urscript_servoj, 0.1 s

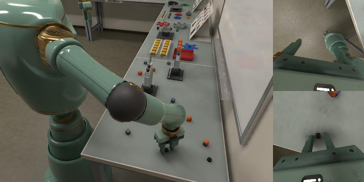R joints 87 73 -124 97 -114 57 -75, 370 -457 15, 0 1 -100, 100 -4 0, 36. L joints -33 80 58 128 151 -142 87, 293 437 304, 0 0 -100, 0 -100 0, 110. Torso joints 368. Base. Camera 46 -850 711, 33 72 -61, 91 -42 0
servoj([1.5217, 1.2748, -2.1568, 1.6858, -1.9857, 0.9971, -1.3155]) # right
rq_move(172) # right
servoj([-0.5822, 1.3883, 1.0159, 2.2397, 2.6311, -2.4755, 1.5115]) # left
rq_move(0) # left
set_torso([0.368])
set_base([0.000, 0.000, 0.0000])

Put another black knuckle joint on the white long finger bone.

servoj([1.5227, 1.2741, -2.1558, 1.6853, -1.9851, 1.0002, -1.3171]) # right
rq_move(255) # right
servoj([-0.5820, 1.3887, 1.0151, 2.2392, 2.6304, -2.4748, 1.5107]) # left
set_base([0.000, 0.000, 0.0006])
